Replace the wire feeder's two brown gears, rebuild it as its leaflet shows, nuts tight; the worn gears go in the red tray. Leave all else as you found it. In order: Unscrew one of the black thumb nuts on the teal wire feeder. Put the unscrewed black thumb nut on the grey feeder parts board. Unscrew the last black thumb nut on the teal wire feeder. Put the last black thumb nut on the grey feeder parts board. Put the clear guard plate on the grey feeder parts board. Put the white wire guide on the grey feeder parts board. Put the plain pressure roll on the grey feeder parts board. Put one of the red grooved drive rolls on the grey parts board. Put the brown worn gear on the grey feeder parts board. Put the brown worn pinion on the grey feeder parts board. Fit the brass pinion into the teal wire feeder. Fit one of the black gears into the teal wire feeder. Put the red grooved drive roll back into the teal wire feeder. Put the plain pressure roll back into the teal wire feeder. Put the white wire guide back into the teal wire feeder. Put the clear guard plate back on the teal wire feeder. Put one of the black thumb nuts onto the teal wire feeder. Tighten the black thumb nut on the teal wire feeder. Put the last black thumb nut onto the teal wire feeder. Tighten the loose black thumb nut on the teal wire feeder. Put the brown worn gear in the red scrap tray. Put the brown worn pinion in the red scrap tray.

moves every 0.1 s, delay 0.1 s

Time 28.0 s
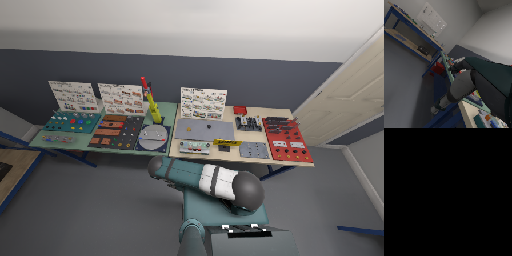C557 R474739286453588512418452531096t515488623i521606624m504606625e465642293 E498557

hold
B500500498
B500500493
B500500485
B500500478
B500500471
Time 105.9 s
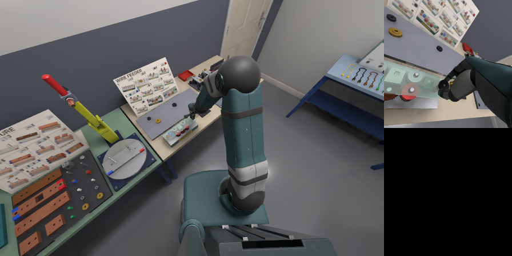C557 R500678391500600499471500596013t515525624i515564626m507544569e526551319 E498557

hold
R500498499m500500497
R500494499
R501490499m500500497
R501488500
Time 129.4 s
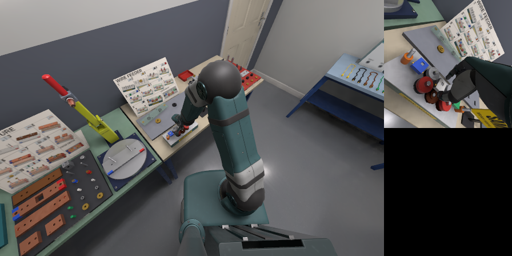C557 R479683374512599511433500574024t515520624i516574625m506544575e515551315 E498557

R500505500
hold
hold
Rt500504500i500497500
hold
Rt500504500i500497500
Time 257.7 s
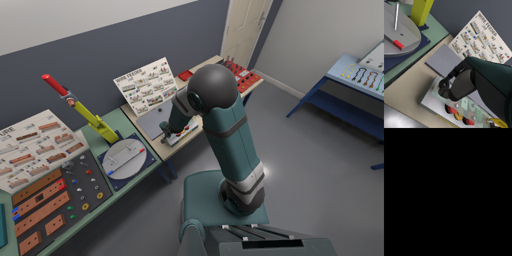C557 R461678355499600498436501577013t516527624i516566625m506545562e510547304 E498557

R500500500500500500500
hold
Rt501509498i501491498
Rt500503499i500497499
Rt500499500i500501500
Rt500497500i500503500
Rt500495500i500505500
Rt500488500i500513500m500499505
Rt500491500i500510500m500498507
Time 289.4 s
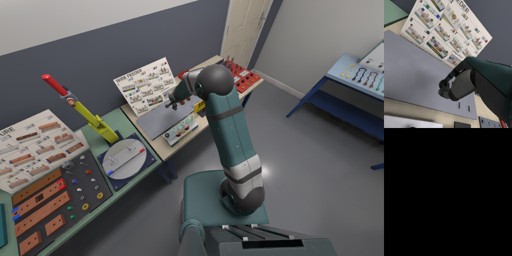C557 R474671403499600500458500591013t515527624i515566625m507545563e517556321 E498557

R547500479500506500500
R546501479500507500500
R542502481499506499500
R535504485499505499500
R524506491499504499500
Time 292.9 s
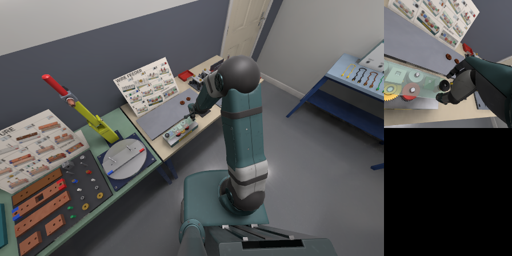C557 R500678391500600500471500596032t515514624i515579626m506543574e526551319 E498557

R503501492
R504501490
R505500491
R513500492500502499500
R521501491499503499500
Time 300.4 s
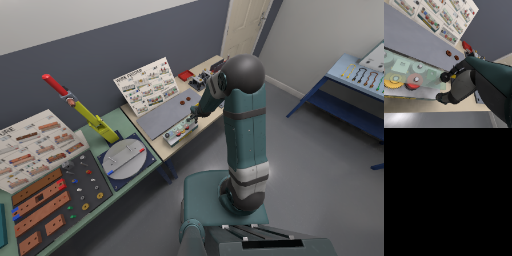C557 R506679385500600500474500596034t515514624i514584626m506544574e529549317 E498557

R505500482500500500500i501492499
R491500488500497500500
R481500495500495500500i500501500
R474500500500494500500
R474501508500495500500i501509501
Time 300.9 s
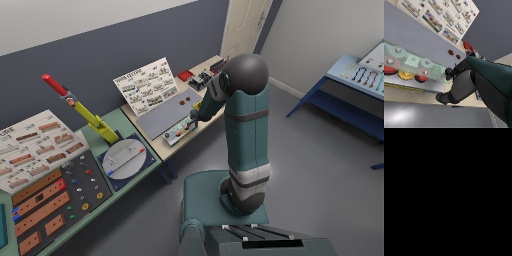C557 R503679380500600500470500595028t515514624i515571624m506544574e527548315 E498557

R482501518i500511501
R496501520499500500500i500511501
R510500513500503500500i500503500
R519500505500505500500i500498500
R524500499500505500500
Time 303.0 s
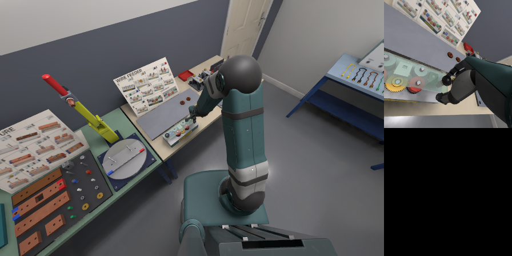C557 R501679387500600499470501595034t515514624i515583626m506544574e527550318 E498557

R517500495500503500500i500493499
R522500490500504500500
R517501482i500491499
R504500481500500500500i500492500
R491500488500497500500i500500501
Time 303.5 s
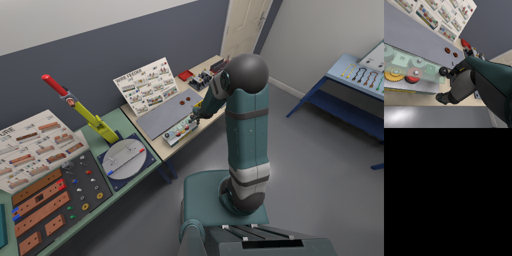C557 R508679383500600500474500597031t515514624i515577625m506544574e529548316 E498557

R481501495500495500500i500504500
R475501500500494500500i501505500
R474501508500495500500i501509501
R481501518i501512501
R495501520499501500500i500511501
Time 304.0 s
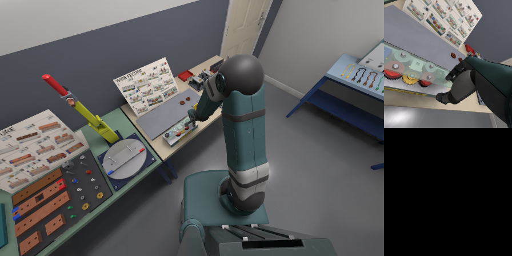C557 R498679382500600500466500594030t515514624i516577625m506544574e525549317 E498557

R511500513499503500500i500502500
R520499504500505500500i499498500
R524499499501505500500
R523500492500504500500i499494500
R517501483i500492500
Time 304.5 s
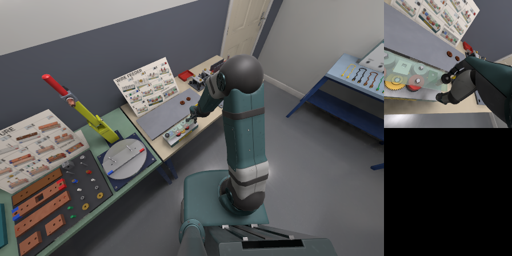C557 R506679386500600500473500596035t515514624i515585626m506544574e529549317 E498557

R505500481500500500500i501492499
R491500488500497500500
R481500495500495500500i500500499
R474501500500494500500i501504501
R474501508500495500500i500509502
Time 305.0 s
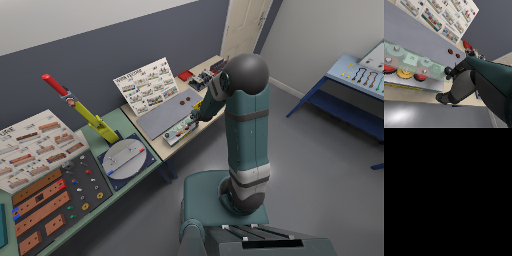C557 R503679379500600500470500595028t515514624i515571624m506544574e526548315 E498557

R482501517i500511502
R496501520499501500500i500510501
R510500514500503500500i500502500
R519500505500504500500i500499500
R524500498500505500500i500497499
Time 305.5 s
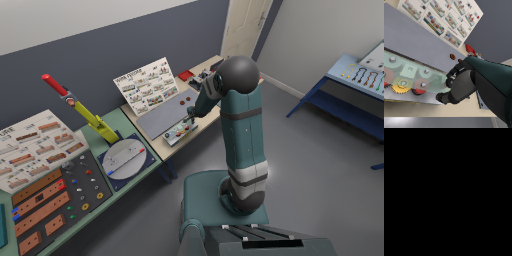C557 R500679386500600500469500595034t515514624i516583626m506544574e527550318 E498557

R523500491500505500500i499494499
R517500483i499492499
R505500481500500500500i500492500
R491500487500497500500i500495500
R481500495500495500500i500500501
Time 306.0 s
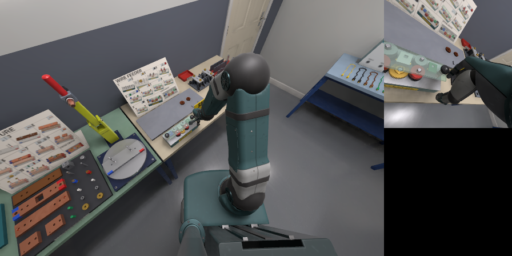C557 R508679381500600500474500597032t515514624i515578625m506544574e529548316 E498557

R475501501500494500500
R474501508500495500500i501508501
R481501517i501512501
R495501520499500500500i500512500
R510500513500503500500i500504500
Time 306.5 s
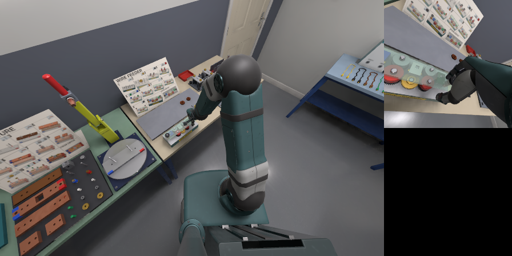C557 R498679384500600500467500594032t515514624i516580626m506544574e525550317 E498557

R519500505500505500500i500499500
R524500499500505500500i500497500
R523500491500504500500i499494500
R517500483i499492500
R505500481i500492500
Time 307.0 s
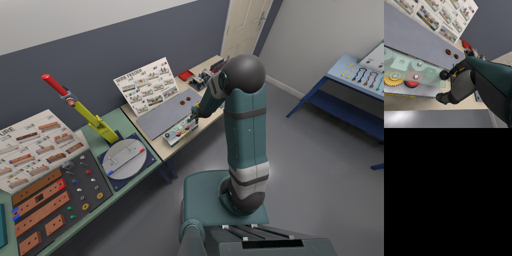C557 R506680385500600500474500597035t515514624i515584625m506544574e529549317 E498557

R491500488500497500500i501495499
R481500495500495500500i501500500
R474501500500494500500i501504500
R473501508499495500500i501508501
R481502517i501512501
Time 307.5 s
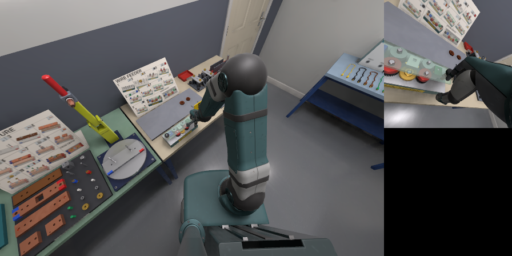C557 R500679380500600500468500595028t515514624i516571624m506544574e525549316 E498557

R495501520500500500500i500512501
R510500513500503500500i500503500
R514499506500503500500i499498500
R508499503
R503500501500501500500i499495500
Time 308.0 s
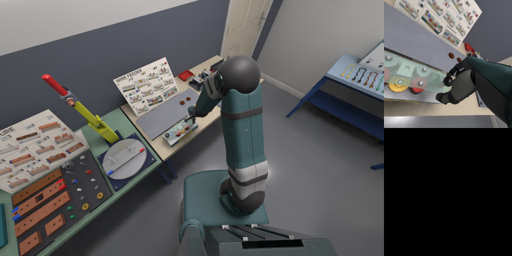C557 R501680387500600499470501595034t515514624i516583625m506544574e526550318 E498557

hold
R502500499i499495500
R507500498500501500500i499494500
R517500496500503500500
R522500490500504500500i500492499
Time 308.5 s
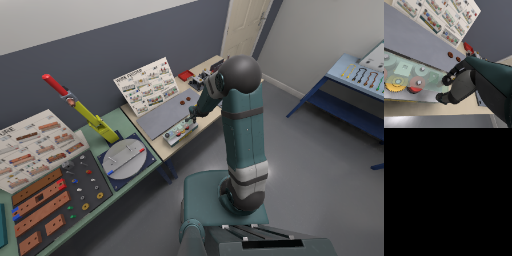C557 R502679387500600500471500596034t515514624i515583626m506544574e527550318 E498557

R517500482i501490499
R504500481500500500500
R491500488500497500500i501499500
R482501495500495500500i500504501
R475501500500494500500i500506501
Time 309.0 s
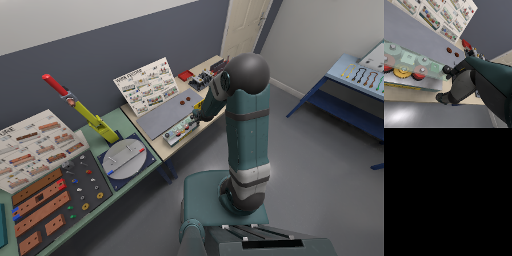C557 R506679380500600500473500596029t515514624i515573625m506544574e529548316 E498557

R474501508499495500500i500509501
R481501518i500512501
R495501520500500500500i500512501
R510500513500503500500i500504500
R520499505500505500500i500499500
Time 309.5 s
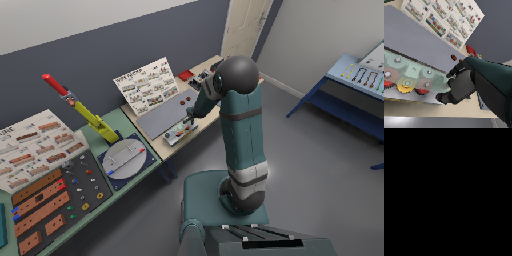C557 R498680385501600500467501594033t515514624i515582626m506544574e525550317 E498557

R524499499500505500500i500497500
R523500491500504500500i500494500
R517501483i500492499
R505500481i500492499
R491500487500497500500i500495499
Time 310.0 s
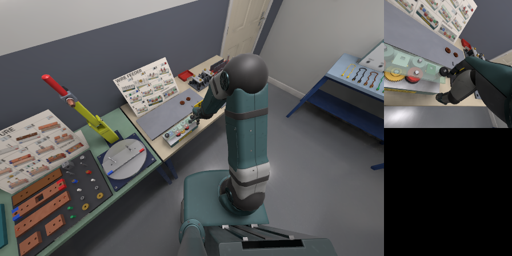C557 R508680382500600500474500597032t515514624i515579625m506544574e529548316 E498557

R481500495500495500500i500500501
R474501501500494500500i501503501
R473501508500495500500i501508501
R481502517i501512501
R495501520499500500500i500512501
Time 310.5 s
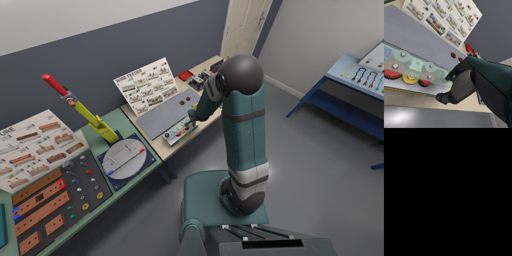C557 R499679381500600500467500594028t515514624i516572625m506544574e526549316 E498557

R510500513499503500500i500503500
R514499506500504500500i500498500
R508499503i499497500
Ri499495500
R502500499
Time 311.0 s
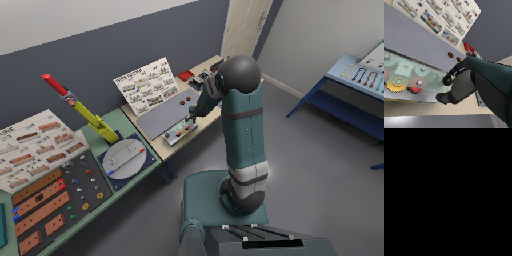C557 R501679387500600499470501596034t515514624i516583626m506544574e527550318 E498557

R502500499i499495499
R501500500501498499500i499494499
R500500502502494496500i499493499
R499500503503490494500
R498499504504487492500i500494500
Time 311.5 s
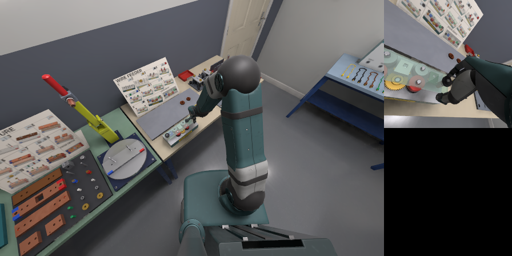C557 R501680388505600503462500593032t515514624i514579625m506544574e526551319 E498557

R498499504504486491500
R497500504504486491500i501499500
R497500503505486491500t500505500i501497500
R498500501507486492500
R499500499508487492500t500505500i500498500
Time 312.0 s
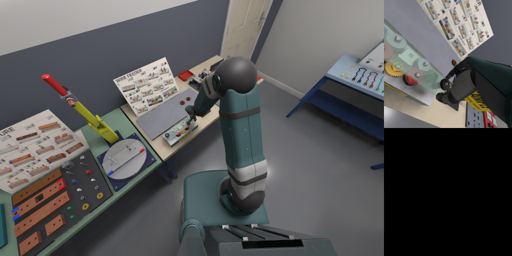C557 R500679390520597516439500579026t515517624i515574625m506544574e525551319 E498557

R499501499508487492500t500507499i500494499m500500499
R499501499508487492500t500502500i500500501m499500500
R499501498509487492500t500507499i500493499m500500499
R499501498508488492500t500498501i500503501m500500501
R499501499507490493500
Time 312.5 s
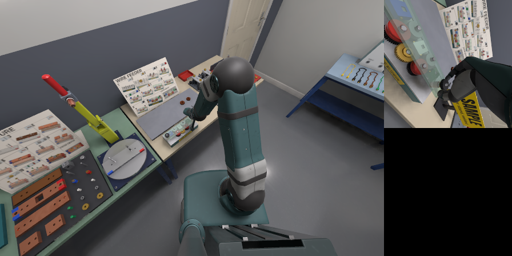C557 R500679390528590535423499564017t515524624i515569625m506543574e524552319 E498557

R499500499505493495500m500500501
R500500499
hold
Rt500507500i500494500
hold
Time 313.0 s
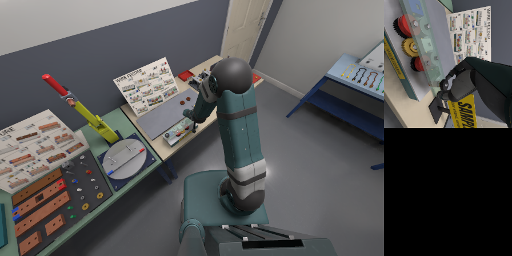C557 R500679390530586542418501557023t515521625i516573626m506543574e523552319 E498557

Rt500507500i500494500
Rt500506500i500493500
Rt500502499i500498499
Rt501517495i502483495m500500498
Rt503533486i505468486m500500497
Rt506545477i508458477m500500497
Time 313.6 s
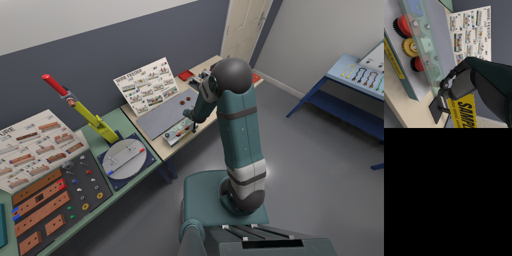C557 R500680390530586542418501557012t515528624i516566625m506544573e523552319 E498557

Rm500500497
R500499501497504503500i508458477m500500497
R501499502493509506500m500500497
R501498503491511507500m500500497
R501498503492511507500
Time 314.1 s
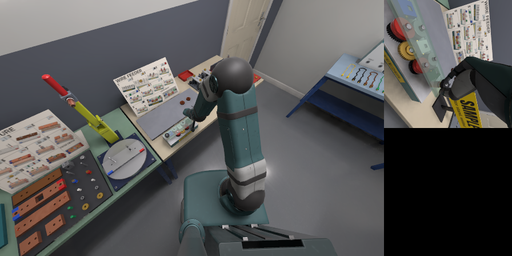C557 R500680390528590534423500564011t513529624i515566625m506544569e523552319 E498557

R501499503493511507500m500500497
R502499503493511507500
R502498503494511507500m500500497
R502499503494511507500
R502499503495511507500
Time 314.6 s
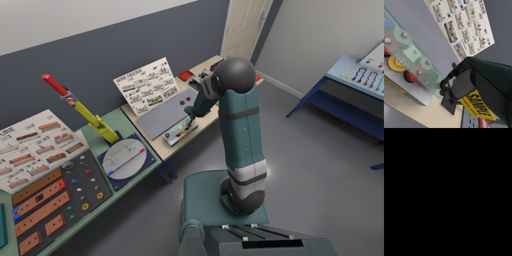C557 R500680390521596517438500578011t511529624i516565625m506544565e524552319 E498557

R502499502495511507500t511544477i508459477m500501498
R503499502495511507500
R503499502496511507500
R503499502496511507500
R503499502496511507500t514544477
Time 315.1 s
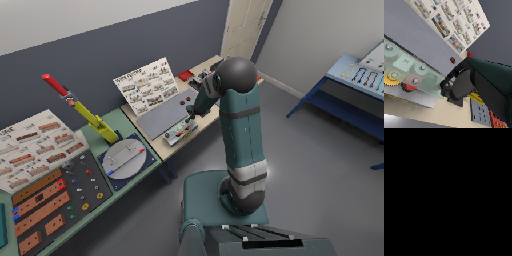C557 R500679390510599505455500589011t509529624i516565625m506545562e525552319 E498557

R503499502497511507500
R504499502497511507500
R503499501498507504500
Rt516544477
hold
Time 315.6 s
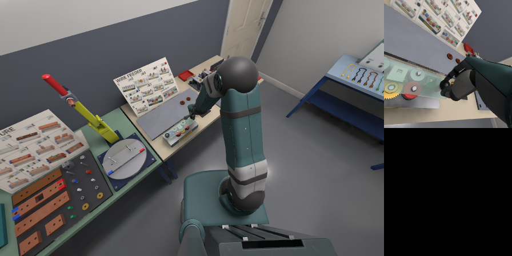C557 R500679391501600500470501595011t509529624i516565625m506545562e526552320 E498557

hold
Rt509527491i503475491
Rt500503500i500497500
Rt499498500i500502500
Rt499497500i500504500
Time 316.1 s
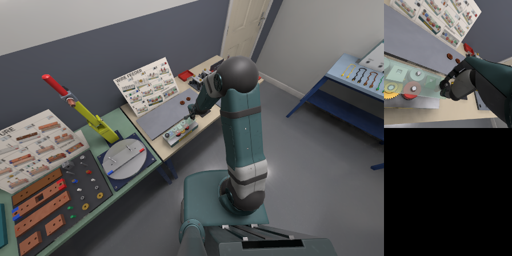C557 R500679391501600500470500595014t509527625i516567626m506545562e526552320 E498557

Rt501490499i500509499m500499502
Rt504490499i499510499m500499506
Rt505495500i500504500m500500507
Rt504500500i499499500m500500506
Rt502502500m500500506
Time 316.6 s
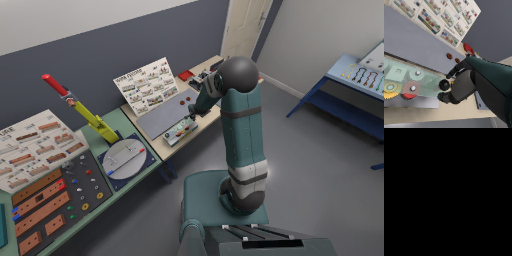C557 R500679391501600500470501595027t513518624i516576625m506544569e526552320 E498557

Rt501502500
Rm500500503
hold
hold
R500500500502495497500
R499500500504490494500
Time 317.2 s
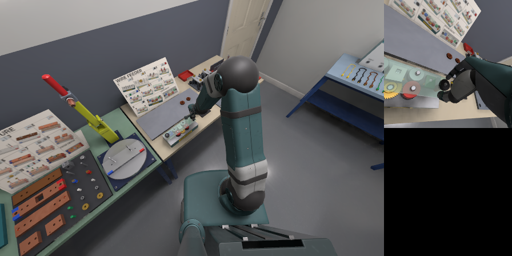C557 R500679391501600500469500595024t514520624i515574625m506544574e526552320 E498557

R498500499505487492500
R498500498505486491500
R498500498505486491500
R499501499505486491500
R499501499505487492500
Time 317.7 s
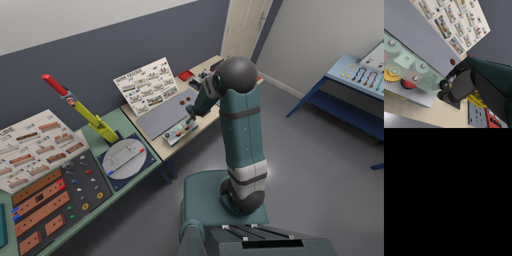C557 R500679391517598513444499583024t514520624i515574625m506544574e525552319 E498557

R499500499504490493500
R499500499502494496500
hold
R500500500
Rt501504500i500496500
hold
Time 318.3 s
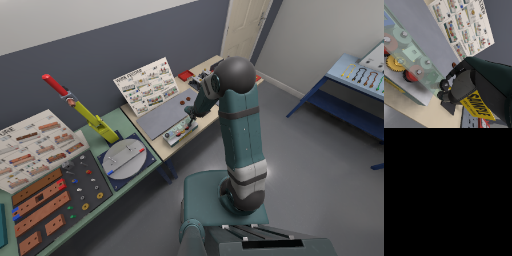C557 R500679391522596518436500577024t514520624i515574625m506544574e524552319 E498557

Ri500496500
Rt500503500i500496500
Rt500503500i500496500
Rt500503500i500496500
Rt500504500i500496500
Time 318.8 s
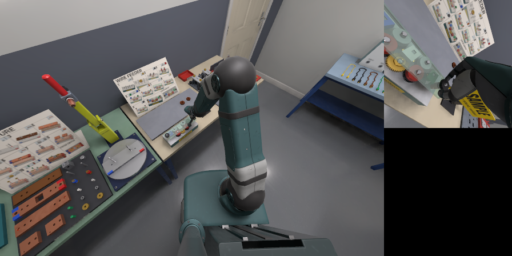C557 R500679391522596518436500577015t515525624i515568625m507544574e524552319 E498557

Rt500506499i501494499
Rt502523493i504477492m500500498
Rt504538483i506464482m500500497
Rt505542479i507460478m500500497
R500500500498504503500t505542479i507460478m500500497
R500499501496509505500m500500497
R501499502495510506500m500500497
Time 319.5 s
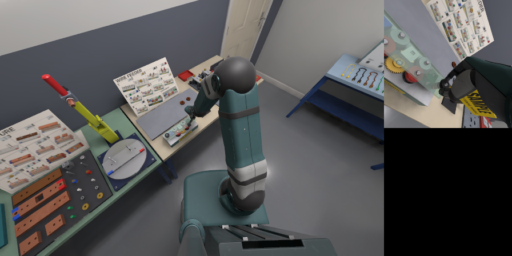C557 R500679391519597514441500581011t514528624i516565625m507544569e525552319 E498557

R501499502496510507500m500500497
R501499501496511507500
R502499502496511507500t509542479m500500497
R503499502497511506500
R503499502497510506500t512542479m500500497
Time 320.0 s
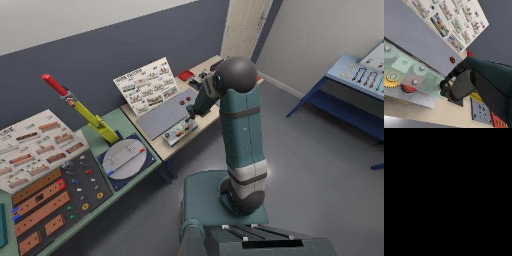C557 R500679391508600504458500591011t510528624i516564625m507544565e525552320 E498557

R503499501497511507500
R503499501498510507500
R503500501499506504500t515542479m500501499
hold
R503499501499501500500
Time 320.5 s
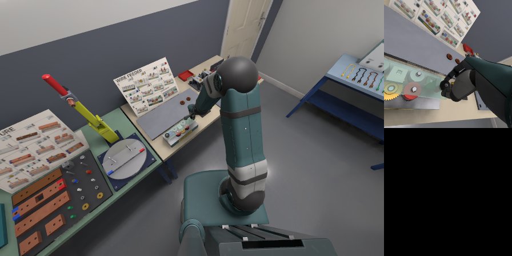C557 R500679391500600501470499596011t508529623i517564625m507545563e526552320 E498557

Rt517542478i507461479
hold
Rt514533487i504469486
R502500501t504512497i501489497
Rt499499500i500501500
Rt499497500i499503500
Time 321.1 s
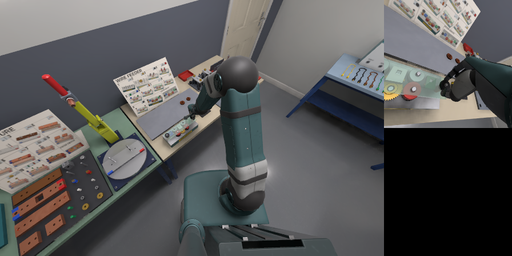C557 R500679391500600500471500596012t508527624i517565625m507545563e526552320 E498557

Rt500496500i500505500
Rt504491500i499509500m500499505
Rt506493500i499508500m500499506
Rt505497500i498503500m500500506
Rt504501500i499499500m500500506
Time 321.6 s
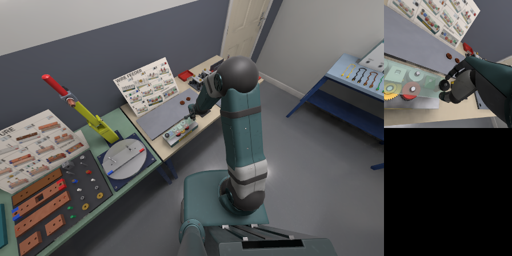C557 R500679391500600500471500596025t512519624i516575625m507544568e526552320 E498557

Rm500500505
Rm499500504
hold
Rm500500501
R500499500
R500495500
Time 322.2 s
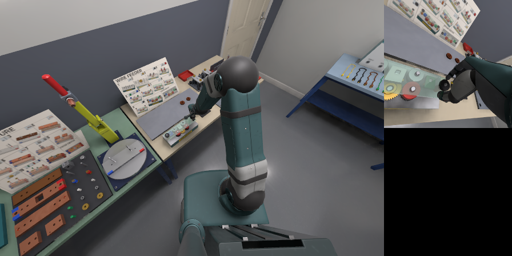C557 R500679391500600500471500596023t515520624i515573625m506544574e526552320 E498557

R500489499
R501480498
R502471497
R503463492
R504458488
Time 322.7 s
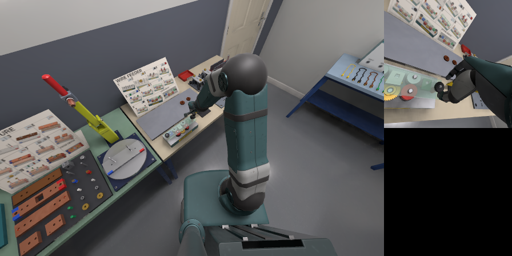C557 R501669390500600500471500596023t515520624i515573625m506544574e529544310 E498557

R505460487
R505466489
R503476492
R501486495
R500494498
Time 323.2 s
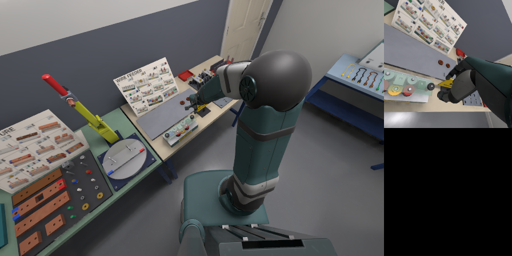C557 R503652384500600500471500596023t515520624i515573625m506544574e533538297 E498557

R500498500
hold
hold
hold
B500500494
B500500482
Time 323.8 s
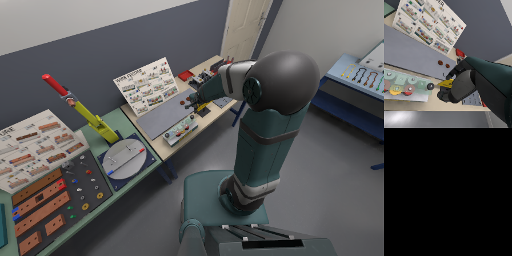C557 R503650384500600500471500596023t515520624i515573625m506544574e534537296 E498557

B500500469
R502500501 B500500458
B500500448
B500500439
B500500433
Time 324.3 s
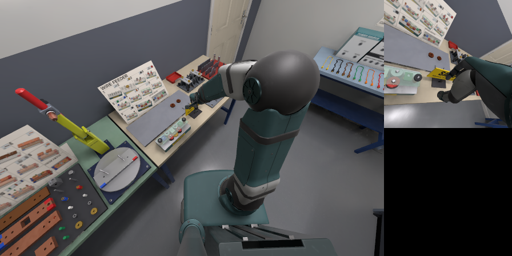C557 R503650384500600500471500596023t515520624i515573625m506544574e535537296 E498557

R501500500 B500500428
B500500425
B500500424
B500500426
B500500430
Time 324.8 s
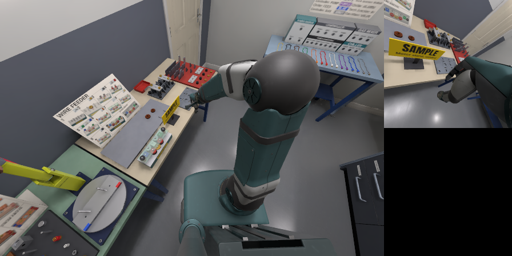C557 R503650384500600500471500596023t515520624i515573625m506544574e534537296 E498557

B500500436
B500500444
B500500452
R500500500 B500500463
B500500475
